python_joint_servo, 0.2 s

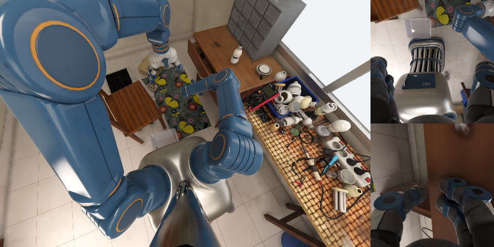R joints 34 89 27 75 -136 84 160, 539 -382 14, 24 -81 -53, -12 -57 81, 15, tips 0 -20 116, 15 18 117, -15 16 116. L joints -47 42 -15 87 -7 64 128, 439 -88 387, 0 0 -100, 0 -100 0, 115, tips 0 72 116, 15 -71 117, -15 -71 117. Torso joints 119. Camera 33 -20 812, 34 -13 -93, -36 -93 0
right.servo_j([0.595, 1.547, 0.466, 1.310, -2.378, 1.460, 2.785])
right.gripper.move(0.015)
right.move_thumb(0.000, -0.020, 0.116)
right.move_index(0.015, 0.018, 0.117)
right.move_middle(-0.015, 0.016, 0.116)
left.servo_j([-0.815, 0.730, -0.262, 1.518, -0.126, 1.115, 2.237])
left.gripper.move(0.115)
left.move_thumb(0.000, 0.072, 0.116)
left.move_index(0.015, -0.071, 0.117)
left.move_middle(-0.015, -0.071, 0.117)
torso.move(0.119)

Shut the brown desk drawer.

right.servo_j([0.646, 1.517, 0.448, 1.291, -2.401, 1.388, 2.759])
right.gripper.move(0.018)
right.move_thumb(0.000, -0.021, 0.117)
right.move_index(0.016, 0.019, 0.118)
right.move_middle(-0.015, 0.023, 0.119)
left.servo_j([-0.816, 0.732, -0.262, 1.515, -0.126, 1.117, 2.238])
